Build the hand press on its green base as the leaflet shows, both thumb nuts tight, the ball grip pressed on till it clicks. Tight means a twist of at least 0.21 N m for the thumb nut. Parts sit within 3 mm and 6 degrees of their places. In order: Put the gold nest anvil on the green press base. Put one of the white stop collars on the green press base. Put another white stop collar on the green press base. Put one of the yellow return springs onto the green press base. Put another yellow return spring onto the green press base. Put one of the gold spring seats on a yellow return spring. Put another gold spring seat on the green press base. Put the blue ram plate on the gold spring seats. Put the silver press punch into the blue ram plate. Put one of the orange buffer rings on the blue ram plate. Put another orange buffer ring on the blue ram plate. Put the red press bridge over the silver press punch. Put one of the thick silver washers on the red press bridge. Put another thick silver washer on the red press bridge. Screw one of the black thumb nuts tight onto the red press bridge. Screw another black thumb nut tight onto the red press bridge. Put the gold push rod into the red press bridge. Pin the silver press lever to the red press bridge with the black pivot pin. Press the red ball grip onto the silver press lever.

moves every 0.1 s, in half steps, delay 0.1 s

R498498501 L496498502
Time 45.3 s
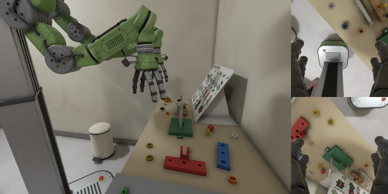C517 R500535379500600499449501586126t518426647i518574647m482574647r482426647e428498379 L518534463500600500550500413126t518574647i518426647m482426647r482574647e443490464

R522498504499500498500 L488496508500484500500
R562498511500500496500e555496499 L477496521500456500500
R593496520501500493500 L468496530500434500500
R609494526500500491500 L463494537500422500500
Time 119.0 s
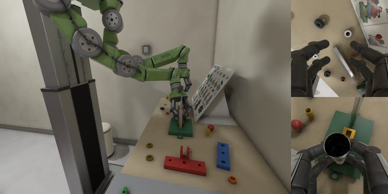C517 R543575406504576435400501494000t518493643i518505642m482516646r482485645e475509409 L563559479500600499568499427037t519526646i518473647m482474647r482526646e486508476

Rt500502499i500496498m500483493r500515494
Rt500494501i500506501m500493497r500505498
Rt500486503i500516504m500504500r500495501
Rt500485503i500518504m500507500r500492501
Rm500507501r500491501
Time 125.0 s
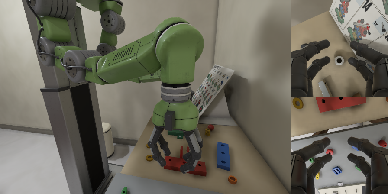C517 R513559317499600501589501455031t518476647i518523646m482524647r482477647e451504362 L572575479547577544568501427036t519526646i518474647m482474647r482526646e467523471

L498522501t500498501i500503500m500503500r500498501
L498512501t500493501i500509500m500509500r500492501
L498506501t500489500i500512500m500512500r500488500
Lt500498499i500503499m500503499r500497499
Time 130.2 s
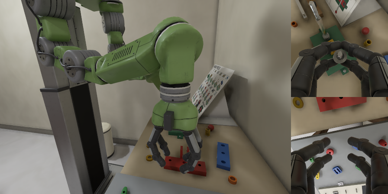C517 R513559317499600501589501455031t518476647i518523646m482524647r482477647e451504362 L537560388547577544568500427000t519508643i518497642m482491643r482508643e476510432

L507578510t500491496i500512494m500518492r500483493
L505560511t500492497i500510495m500517493r500486494
L505540511t500495497i500507496m500514494r500489495
Lt500496499i500505498m500512496r500491497
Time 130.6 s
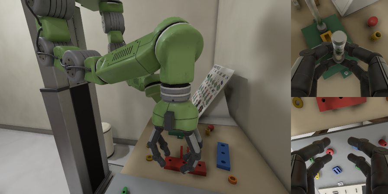C517 R513559317499600501589501455031t518476647i518523646m482524647r482477647e451504362 L537573388547577544568500427000t519508644i518497642m482490644r482507643e477513431

L505512511500500500500t500505503i500490504m500496503r500507504
Lm500495504r500508505
Lr500509505
Lm500497502
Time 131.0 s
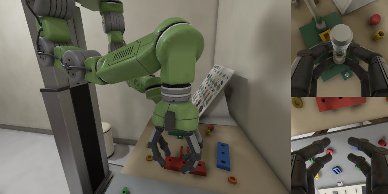C517 R514559317499600501589501455031t518476647i518523646m482524647r482477647e451504362 L538575389546577544568501427008t519512646i518488646m482486647r482514647e477514431

Lm500499501r500502501
Lm500501500r500501500
hold
Lr500500499
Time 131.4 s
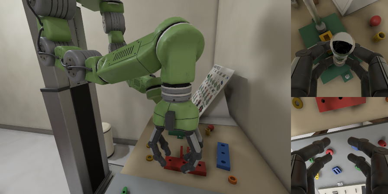C517 R513559317499600501589501455031t518476647i518523646m482524647r482477647e451504362 L538575389547577544568500427010t519513647i518487646m482485648r482515648e477514431

L499500503m500501499r500499499
Lr500498499
Lm500501499
hold
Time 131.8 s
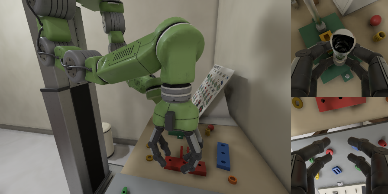C517 R513559317499600501589501455031t518476647i518523646m482524647r482477647e451504362 L538575389547577544568501427010t519513647i518487646m482486647r482514647e477514431

hold
Lm500501500
Lt500504500i500496501m500497500r500503500
Lt500509500i500491501m500491500r500509500
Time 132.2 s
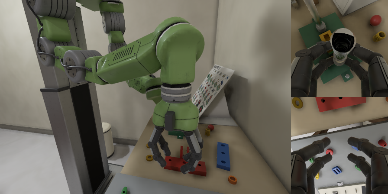C517 R513559317499600501589501455031t518476647i518523646m482524647r482477647e451504362 L538575389547577544568500427010t519513647i518487646m482486647r482514647e477514431

Lt500510500i500490501m500489500r500510500
Li500493500m500492500r500507500
hold
Lm500499500
